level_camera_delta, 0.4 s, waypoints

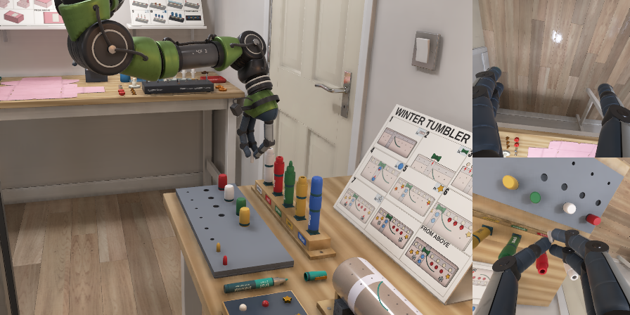R 52 375 1121, -9 99 8, -68 -13 72, 0, tips 0 -9 145, 12 9 147, -12 4 145. L -518 281 1857, 0 100 0, -93 0 -36, 126, tips 0 75 145, 12 -74 147, -12 -74 147. Base. Camera 519, 1 33 94, 100 -2 0

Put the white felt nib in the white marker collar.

R528482555501500501501t500503499i500493497m500500500 L500500500 B500500500
